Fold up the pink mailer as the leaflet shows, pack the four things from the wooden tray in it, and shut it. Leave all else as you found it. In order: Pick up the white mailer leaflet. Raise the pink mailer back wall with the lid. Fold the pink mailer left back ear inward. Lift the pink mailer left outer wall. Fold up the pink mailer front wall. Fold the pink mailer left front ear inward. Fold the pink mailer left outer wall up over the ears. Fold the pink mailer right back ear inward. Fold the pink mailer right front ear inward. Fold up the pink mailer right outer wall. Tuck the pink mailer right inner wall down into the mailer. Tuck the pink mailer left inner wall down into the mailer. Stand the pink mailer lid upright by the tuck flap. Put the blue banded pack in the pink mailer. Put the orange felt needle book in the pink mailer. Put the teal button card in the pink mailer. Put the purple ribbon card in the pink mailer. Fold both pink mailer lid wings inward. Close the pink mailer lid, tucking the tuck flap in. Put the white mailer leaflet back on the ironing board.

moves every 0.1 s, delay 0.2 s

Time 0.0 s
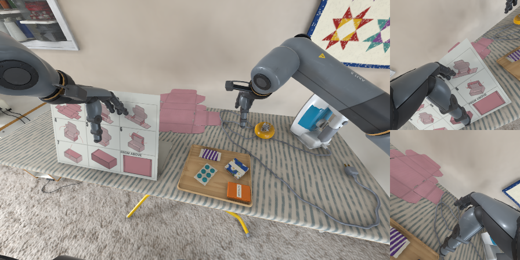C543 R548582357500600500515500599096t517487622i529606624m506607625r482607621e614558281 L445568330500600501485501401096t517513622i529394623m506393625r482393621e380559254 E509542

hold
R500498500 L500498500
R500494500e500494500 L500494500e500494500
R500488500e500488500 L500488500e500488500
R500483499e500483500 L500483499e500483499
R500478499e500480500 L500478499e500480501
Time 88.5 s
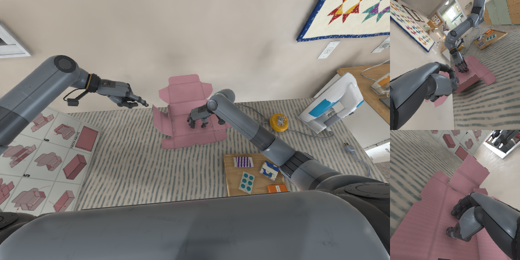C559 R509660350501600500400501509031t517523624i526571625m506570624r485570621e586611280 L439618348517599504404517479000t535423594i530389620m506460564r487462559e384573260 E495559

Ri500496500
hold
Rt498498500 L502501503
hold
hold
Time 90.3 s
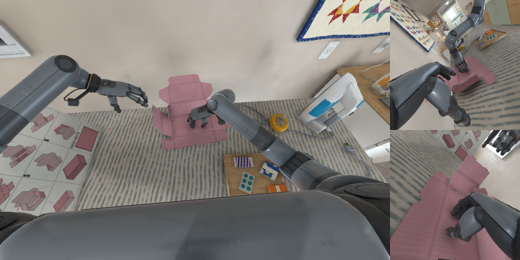C559 R509660350500600500400500509031t517523624i526570625m506570624r485570621e585611280 L439618348517598504404517479096t517513622i529394623m506393624r482394621e384573260 E495559

R511494504i500495499 L525504511499501504500i499514501m500512500r501512500
R513493515t502500500 L529503511499501505500t500494501i500504500m500511500r500505500
R513497519i500502500 L529503509499501505500t500495500i500503500m500505500r500505500
R510504514i500504500 L527504508500500505500t500498500i500501500m500499500
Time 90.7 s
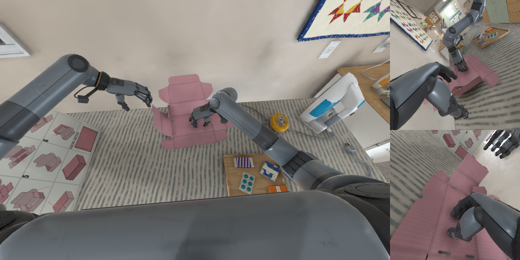C560 R513659352502600499400502509029t515523624i525566624m506570624r485570621e587609280 L448620351511599502403511479077t517500624i528408625m506406625r483406621e387575265 E495559

R505509508500500500500 L526505508500500504500t500489500i499507500m500501500
R502513503 L527504508500501504500t499500500i500499500m500501500
R501513500 L527504509499501505500t500491500i500505500m500505500
R502514499t500501500i500502501 L526506510499500505500t500504500i500498500m500502500
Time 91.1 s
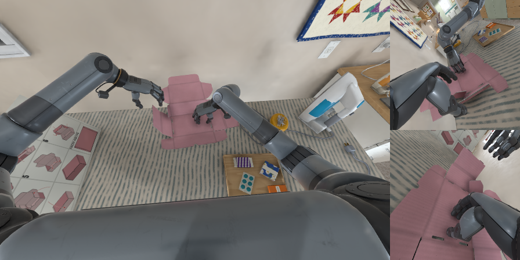C559 R516661357502600500400502509030t517522624i526569624m506570624r485570621e586608283 L460621355504600501402505480066t517493624i527412625m506408625r483409621e393577274 E495559

L522511510500500504500
L517516509500501502500m500499500
Rt500502499i500503501 L511521506
L506526504
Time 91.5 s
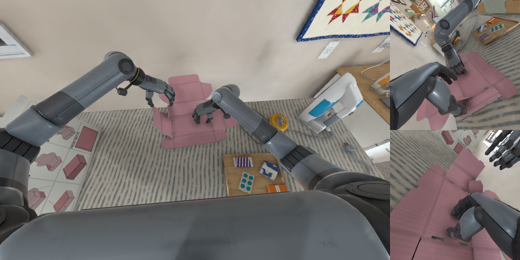C559 R515661357502600500400502509030t517522624i525568624m506570624r485570621e585608284 L469626358498600500402498481069t517496624i527411625m506410625r483409621e399580282 E495559

L504530503
Rt500503500i500504502 L500532503
Rt500504500i500505502 L498532502
L497531502e502507498
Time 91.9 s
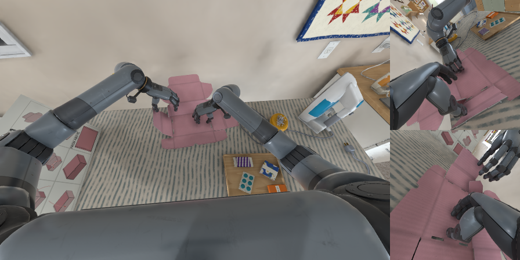C559 R515661357501600500400501509031t517522623i525568624m506570624r485570621e586608284 L471638359499600500402498481070t517497624i527410625m506410625r483409621e402584282 E495559

L496530501
Rt500505500i501506501 L495527502
L496525502
Ri501507501 L496523502
